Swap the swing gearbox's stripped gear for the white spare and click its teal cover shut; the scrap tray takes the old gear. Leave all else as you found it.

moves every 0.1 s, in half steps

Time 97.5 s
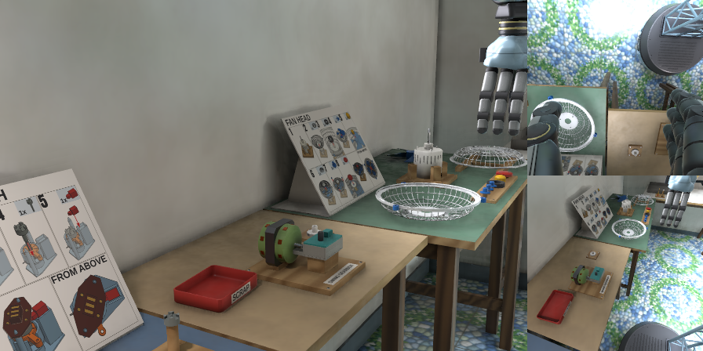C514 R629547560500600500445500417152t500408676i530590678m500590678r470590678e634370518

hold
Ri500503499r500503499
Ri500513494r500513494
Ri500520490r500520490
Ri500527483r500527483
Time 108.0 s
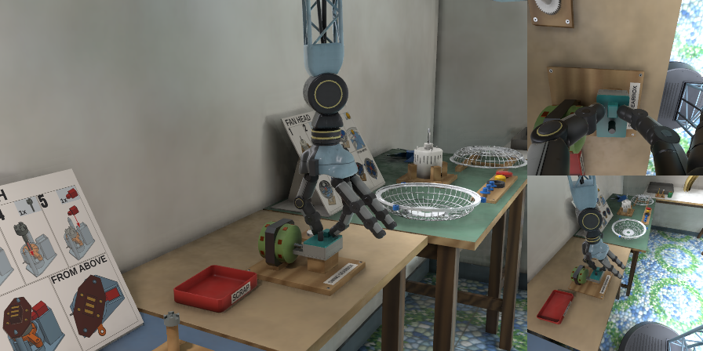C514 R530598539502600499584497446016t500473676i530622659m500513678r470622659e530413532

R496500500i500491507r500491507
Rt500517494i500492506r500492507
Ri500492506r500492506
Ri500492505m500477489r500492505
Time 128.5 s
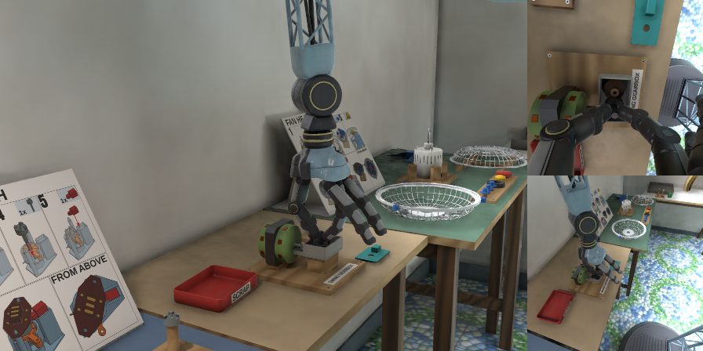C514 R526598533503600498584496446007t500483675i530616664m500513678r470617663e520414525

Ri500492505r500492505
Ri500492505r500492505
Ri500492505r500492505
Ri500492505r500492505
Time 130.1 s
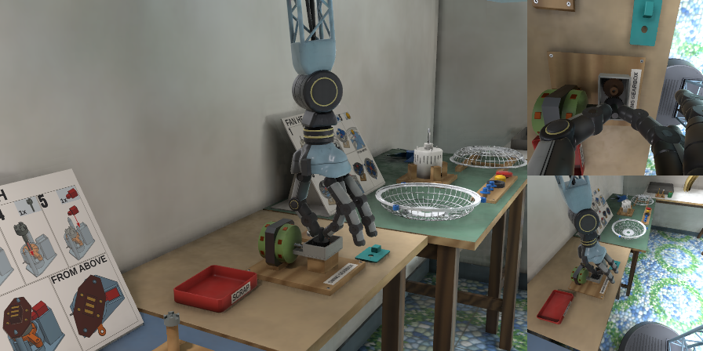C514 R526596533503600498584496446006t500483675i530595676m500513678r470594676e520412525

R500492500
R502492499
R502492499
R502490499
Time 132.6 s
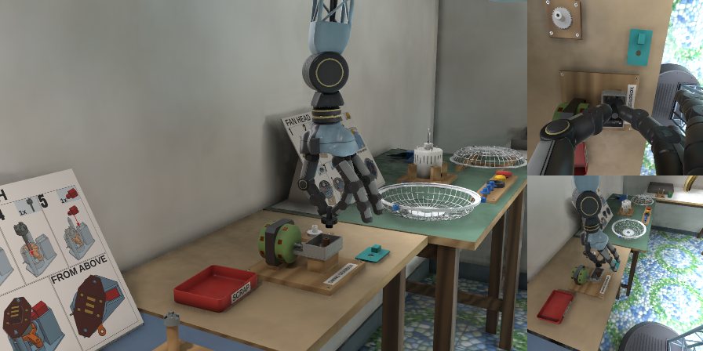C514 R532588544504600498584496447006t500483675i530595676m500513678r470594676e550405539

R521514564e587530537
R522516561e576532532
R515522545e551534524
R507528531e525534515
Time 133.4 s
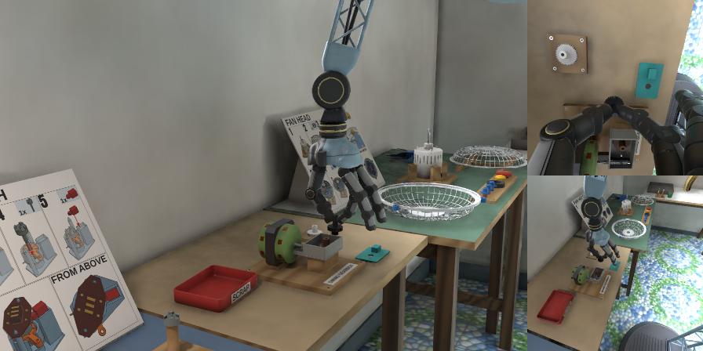C514 R537599560503600498584496446006t500483675i530595676m500513678r470594676e568420548

R498528501
R499528498
R500530500
R501528502
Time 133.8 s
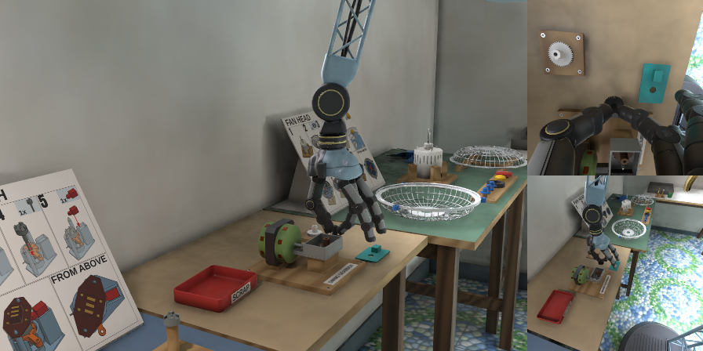C514 R537604560503600498584496447006t500483675i530595676m500513678r470594676e566425548

R501516502
hold
R500498500
hold
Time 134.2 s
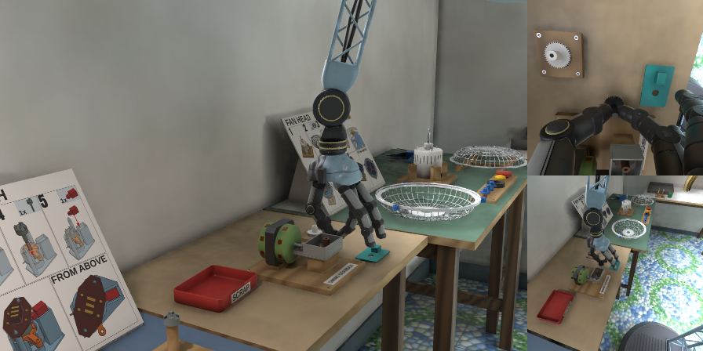C514 R537607560503600498584496446006t500483675i530595676m500513678r470594676e565427549

hold
R500500500
hold
R499504498
hold
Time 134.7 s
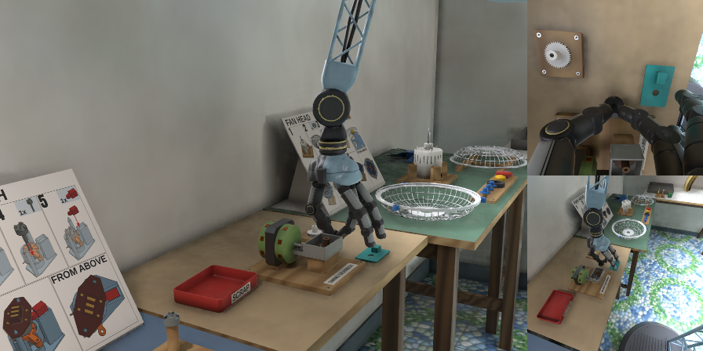C514 R537607560503600498584496446006t500483675i530595676m500513678r470594676e565428548

R500504500
R501504502
hold
R500504500
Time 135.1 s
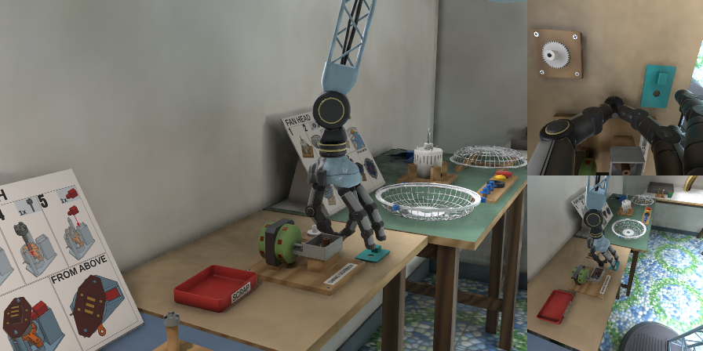C514 R537609560503600498584496446006t500483675i530595676m500513678r470594676e565428549

R500504500
R500504500
R500504500
hold
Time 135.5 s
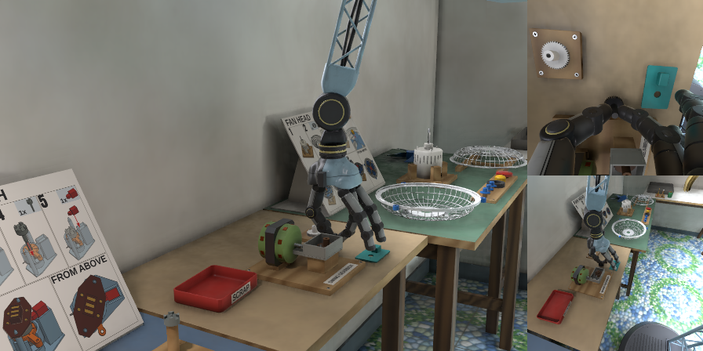C514 R537609560503600498584496446006t500483675i530595676m500513678r470594676e565429549

R499504498
R500504500
R500506500
R500504500
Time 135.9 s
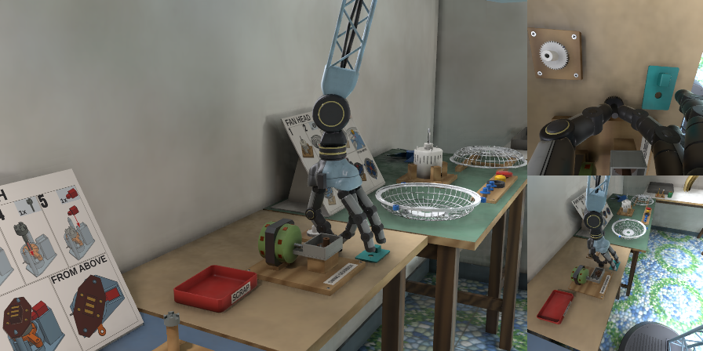C514 R537610560503600498584496446006t500483675i530595676m500513678r470594676e565430549

R499504498
R500500500
hold
hold
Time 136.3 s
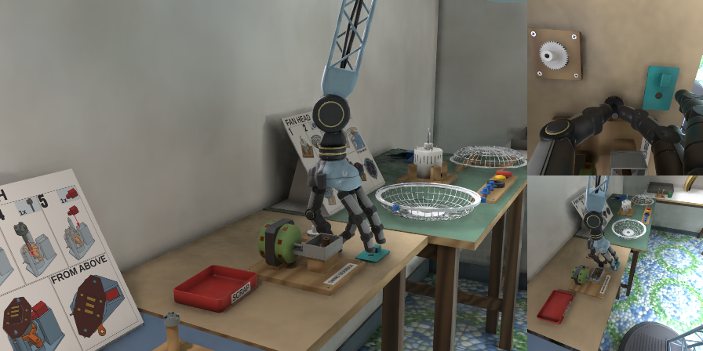C514 R537610561503600498584496446006t500484675i530595676m500513678r470594676e565430549

hold
hold
hold
R501500497t500506498m500491497
Rt500501500m500498500
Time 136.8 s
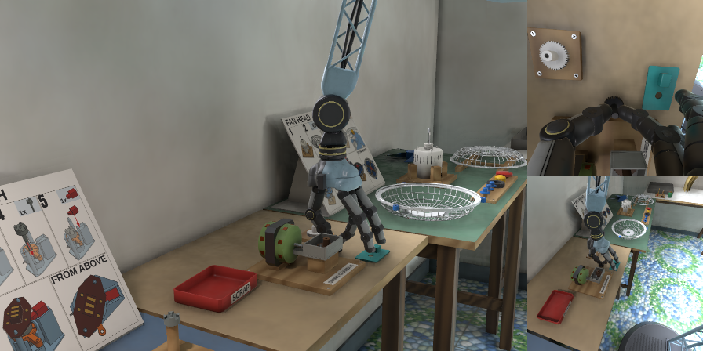C514 R537610561503600498584496446006t500484675i530595676m500513678r470594676e564430549

Rt500499500m500501500
hold
Rt500499499m500500499
Rt500499500m500501500
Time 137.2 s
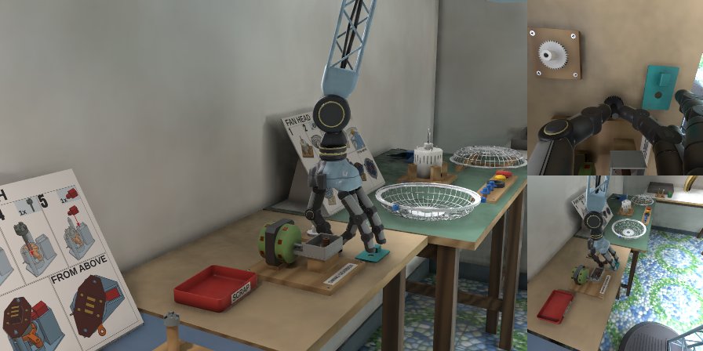C514 R537610560503600498584496446010t500482675i530595676m500515678r470594676e564430549

Rt500495500m500504500
Rt500491500i500513493m500509499r500514493
Ri500519489m500508500r500520489
Rt500496500i500519488m500505500r500520488
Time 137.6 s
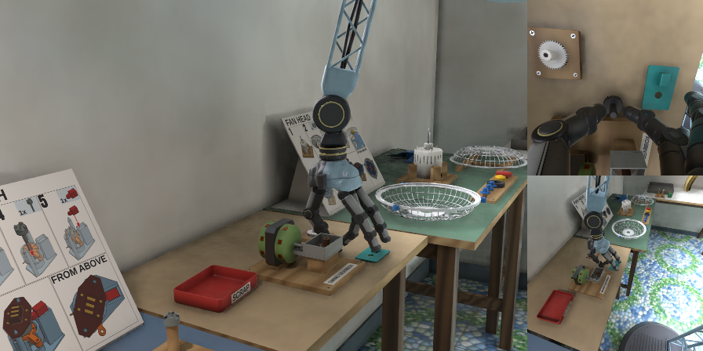C514 R537611560503600498584496446024t500475675i530605671m500522677r470606671e564430549

Ri500516489r500516489
Ri500511491r500511491
Ri500508494r500507494
Rr500503497
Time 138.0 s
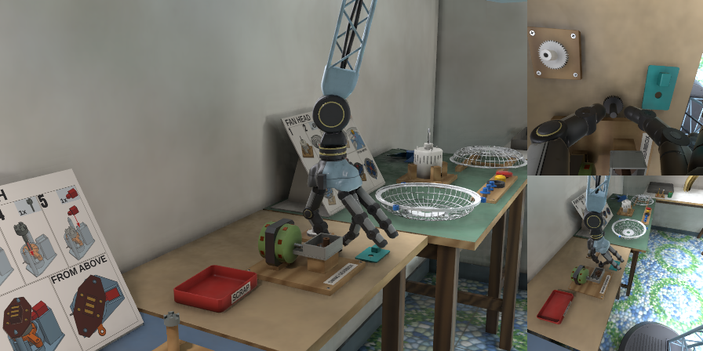C514 R537611560503600498584496446027t500474675i530624658m500524678r470620661e564430549

Ri500502498r500503497
hold
Ri500501499
R500492500i500503497r500503497
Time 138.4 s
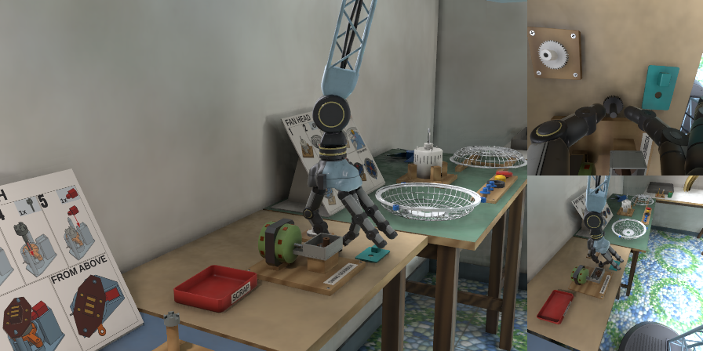C514 R537610560503600498584496446027t500474675i530621660m500524678r470619662e564430549

R500474500i500503497r500503497
R500460500i500505496r500506495
R500456500r500507494
R500460496500498500500t500502500i500504496m500498500
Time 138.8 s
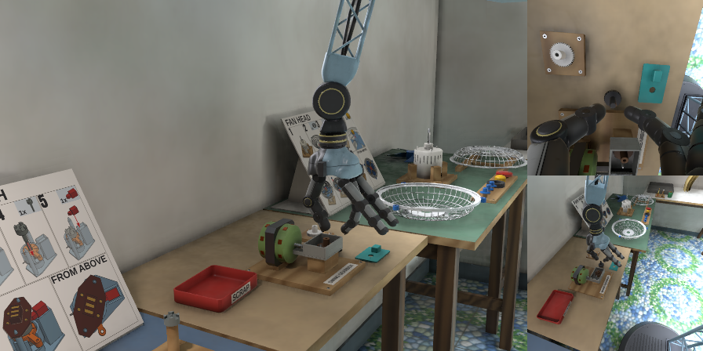C514 R537603560503600499584496447026t500474675i530623659m500524678r470623659e565424548

R497464490499490498500t500500501m500499500
R494468482499482498500t500503499i500500499m500494498r500499500
R493470481501480497500t500501500i500504497m500499500r500500499
R491474477502478496500t500505500m500497501r500501499
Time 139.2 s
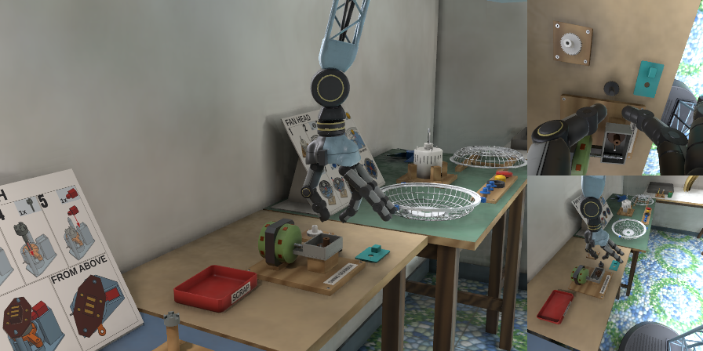C514 R536596557505600500590495457022t500476675i530620661m500520677r470623658e564416546

R489484474504472495500m500498501
R489494469505468493500t500499500m500501500
R491498468507468491500t500503499i500501499m500494498r500498502e403484462
R489496469508468493500t500501500i500502498m500499500r500499500e416488463
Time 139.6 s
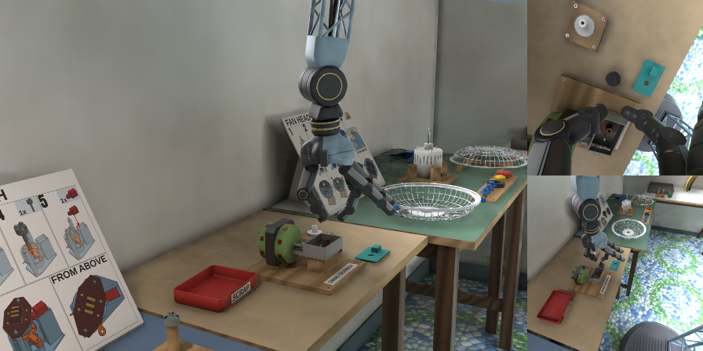C514 R534594551509599505597493479016t500478675i530622659m500517677r470624657e547412540

R490498467506468494500t500503499i500501499m500495499r500499501e443492473
R492498467508468493500t500506498i500498501m500491497r500493505e468498484
R492498470508468493500t500509497i500494505m500487495r500492506e484502493
R488498472508466493500t500499501i500502498m500504502r500502498e495502499
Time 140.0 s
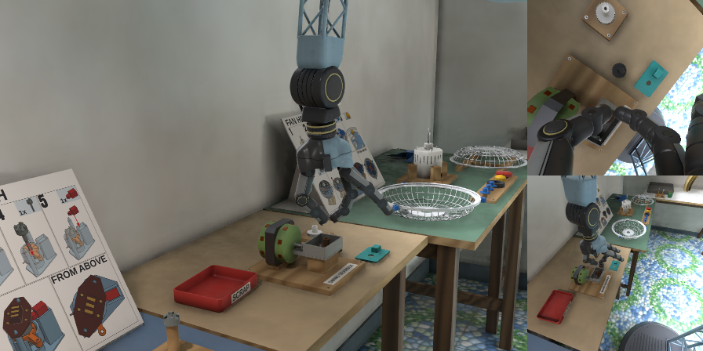C514 R532594544511599513599489502000t500485673i530616665m500508674r470617662e540411536

R489498469508466493500i500505496e495504499
R491498468506468494500r500506496
R491498468506468494500i500505496r500503498
R491502473507472496500i500505496
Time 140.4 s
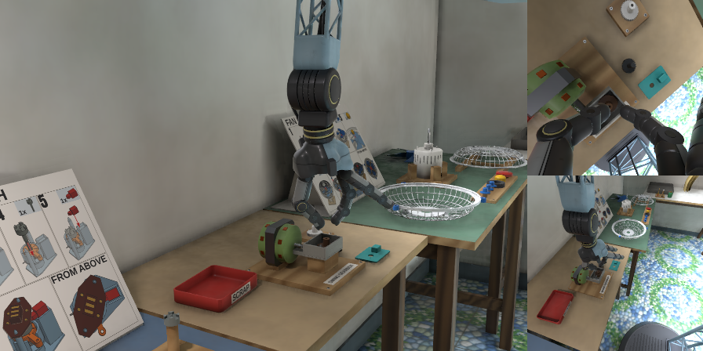C514 R530593539511598519596484523014t500480675i530621660m500517678r470625657e537411535

R494512485
R500520496502496499500
R501522502
R501518502
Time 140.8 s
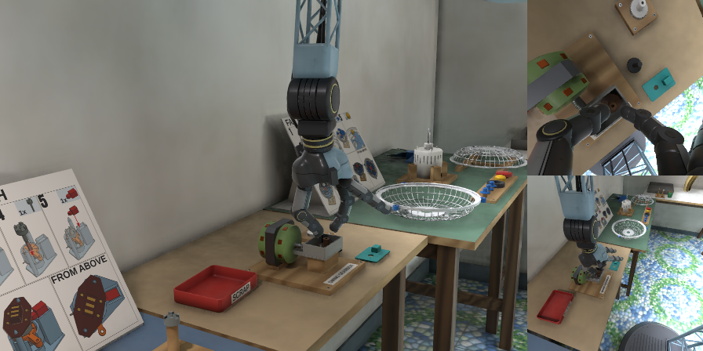C514 R529597537511597522594483530014t500480675i530625657m500517678r470625657e536416536

R500510500
hold
hold
hold
R500504500
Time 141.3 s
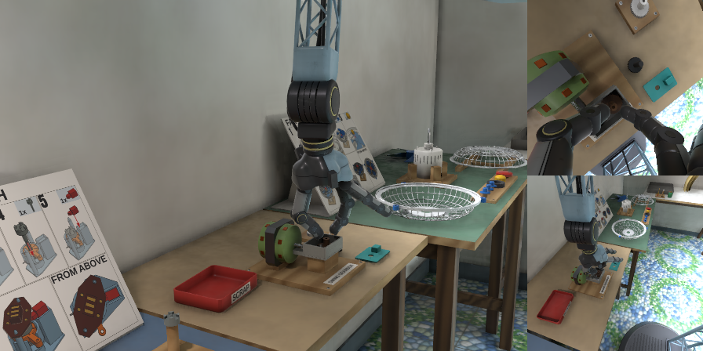C514 R529598537511597522594483529014t500480675i530625657m500517678r470625657e536417536

R500508500
R500510500
R500510500
R502512499
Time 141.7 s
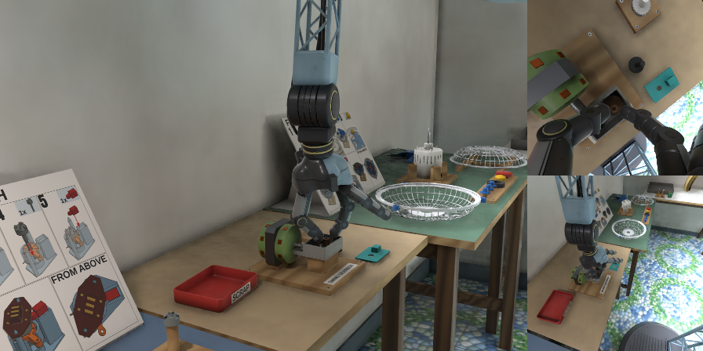C514 R529600537511597522594483529014t500481675i530625657m500517678r470625657e536419536

R502512499
R500508500
hold
Rt500499501m500502500
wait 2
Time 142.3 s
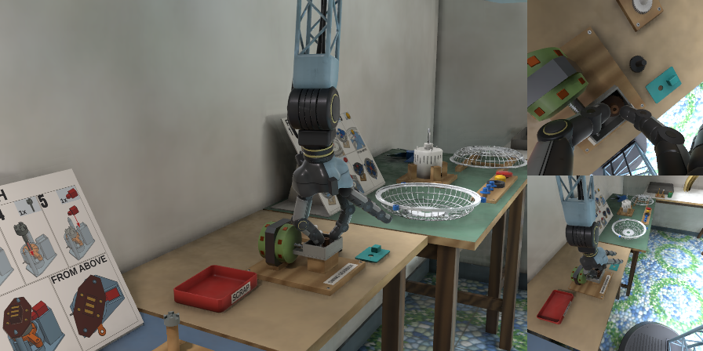C514 R529601537511597522594483529013t500481676i530625657m500517677r470625657e536420537

Rt500498501m500502501
R501502502
R501504502m500503501
Rt500497501
R498506501
Rm500504502
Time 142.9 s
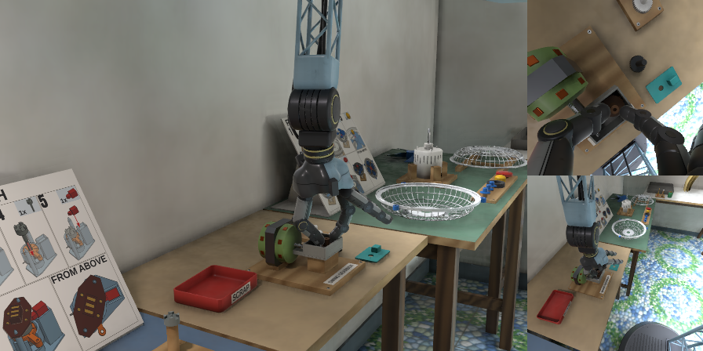C514 R529602537511597522594483529013t500481676i530625657m500517677r470625657e536421537

R500500500
Rm500504502
Rt500496501
Rm500505502
hold
Rt500496501
R498500501m500506502
R498502501
hold
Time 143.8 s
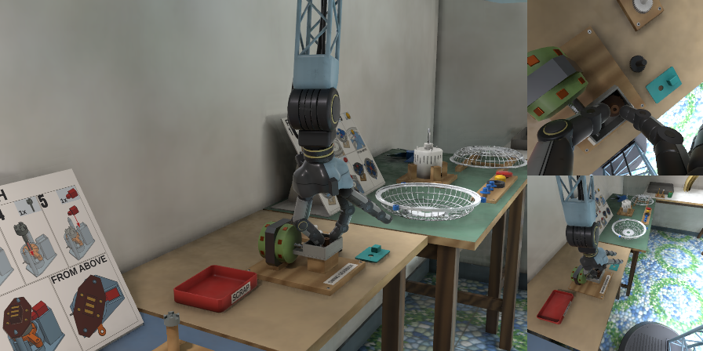C514 R529602537511597522594483529013t500481676i530625657m500517678r470625657e536421537

R499504503t500495501m500507501
Rt500497501m500503501
Rt500503501m500497501
Rt500504500m500496500
Rt500504500m500495500
R501502502t500501499m500496498
Rt500504498i500496503m500491496r500497503
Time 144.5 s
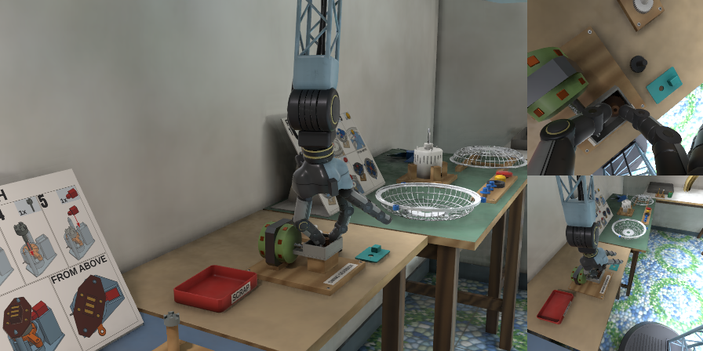C514 R529602537511597522594483529009t500483676i530625657m500515679r470625657e536421537

Rt500507497i500493506m500487495r500493506
Ri500493506m500488495r500491508
Ri500492506r500492506
Ri500492506r500492506
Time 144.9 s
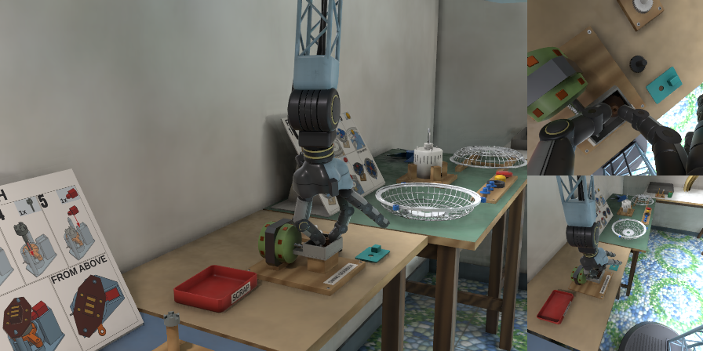C514 R529602537511597522594483529008t500483675i530617664m500514678r470616664e536421537

Ri500492506r500492506
Ri500492505m500489496r500492505
Ri500492505r500493504
Ri500493504
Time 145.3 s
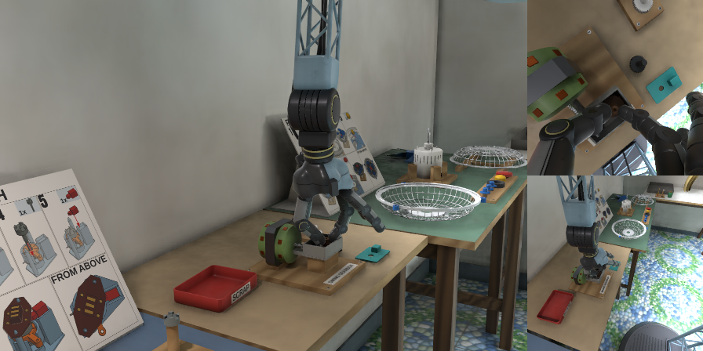C514 R529602537511597522594483529008t500483675i530608670m500514678r470607670e536421537

Ri500493504r500494503
Ri500494503r500493504
hold
R499500503i500496502r500495502
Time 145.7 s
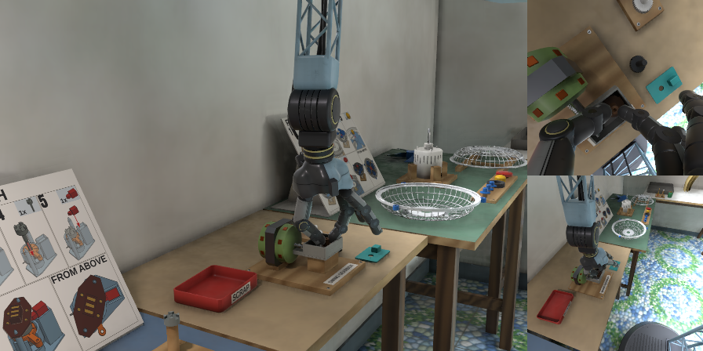C514 R529602537511597522594483529008t500483675i530599674m500514678r470600675e536421537

R499498503
R499496503
R501494502i500498501r500498501
R500494500
